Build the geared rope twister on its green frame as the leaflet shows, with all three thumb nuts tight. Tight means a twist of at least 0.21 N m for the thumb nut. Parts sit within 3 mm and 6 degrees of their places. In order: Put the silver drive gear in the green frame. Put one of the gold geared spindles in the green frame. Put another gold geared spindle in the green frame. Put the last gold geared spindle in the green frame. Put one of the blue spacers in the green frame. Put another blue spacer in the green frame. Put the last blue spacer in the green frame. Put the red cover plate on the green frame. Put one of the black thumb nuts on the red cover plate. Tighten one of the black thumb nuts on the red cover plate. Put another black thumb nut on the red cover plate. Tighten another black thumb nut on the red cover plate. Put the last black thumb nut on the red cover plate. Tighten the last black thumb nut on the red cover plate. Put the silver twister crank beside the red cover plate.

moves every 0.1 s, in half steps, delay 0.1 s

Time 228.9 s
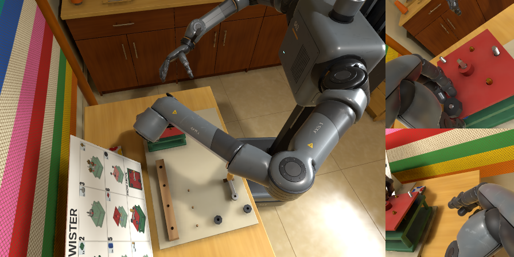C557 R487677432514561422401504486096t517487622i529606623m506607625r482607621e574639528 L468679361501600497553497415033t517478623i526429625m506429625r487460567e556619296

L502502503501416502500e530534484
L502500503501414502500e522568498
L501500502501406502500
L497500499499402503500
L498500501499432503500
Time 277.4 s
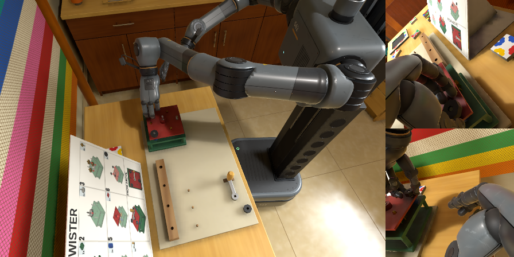C557 R487677432514561422401504486096t517487622i529606623m506607625r482607621e574639528 L463678389500600501486499599029t517476623i526430624m506431624r487460567e527607358

L500500500t500497500i500503500m500504500
Lt500497500m500504500
Lt500502500i500503500m500504500
Li500503500m500499500
Lm500499500
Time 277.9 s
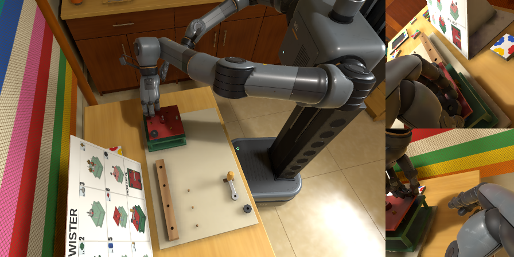C557 R487677432514561422401504486096t517487622i529606623m506607625r482607621e574639528 L463678389500600501486499599024t517475623i525435624m506435624r487460567e527607358

Li500503500
Lt500498500i500499500m500501500
Lt501493499i500501500m500504499r500500499
Lt501487498i500504499m500506498r500500497
Lt501490498i500504499m500504498
Li500505499m500505498r500500497
L500500500500514500500r500500497
